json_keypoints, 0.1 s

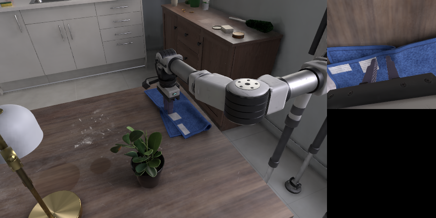R 657 -326 779, -1 0 -100, 9 -100 0, 23. Camera 914 356 1321, -26 -76 -60, -94 35 -3
{"arm": {"points": [658.1, -326.1, 898.6, 655.2, -304.8, 778.6, 659.3, -347.7, 778.6]}}

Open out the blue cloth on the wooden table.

{"arm": {"points": [657.8, -324.9, 886.6, 654.9, -303.4, 766.6, 659.0, -346.3, 766.6]}}
